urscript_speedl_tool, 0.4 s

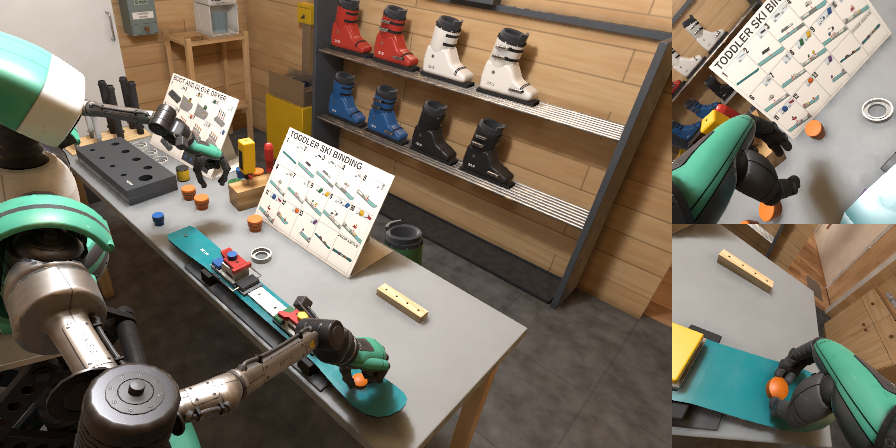R 87 763 602, 1 100 1, 87 -2 50, 24, tips 15 26 124, 24 65 126, 6 65 125, -10 43 56, -22 42 51. L -319 646 1168, 0 100 0, -87 0 -49, 34, tips 15 -22 124, 24 -71 125, 6 -71 126, -10 -40 66, -21 -39 59. Base. Camera 817, 3 55 83, 100 -5 0

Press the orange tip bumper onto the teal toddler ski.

speedl(in_tool([0.000, 0.000, 0.002, 0.00, 0.00, 0.00]), a=5) # right
rq_move(164) # right
set_thumb([-0.005, -0.058, 0.013]) # right
set_index([0.005, 0.044, 0.007]) # right
set_middle([0.000, 0.035, 0.008]) # right
set_ring([0.000, 0.000, 0.000]) # right
set_little([0.000, 0.000, 0.000]) # right
speedl(in_tool([0.000, 0.000, 0.000, 0.00, 0.00, 0.00]), a=5) # left
rq_move(165) # left
set_thumb([0.000, 0.000, 0.000]) # left
set_index([0.000, 0.000, 0.000]) # left
set_middle([0.000, 0.000, 0.000]) # left
set_ring([0.000, 0.000, 0.000]) # left
set_little([0.000, 0.000, 0.000]) # left
set_base([0.000, 0.000, 0.000])
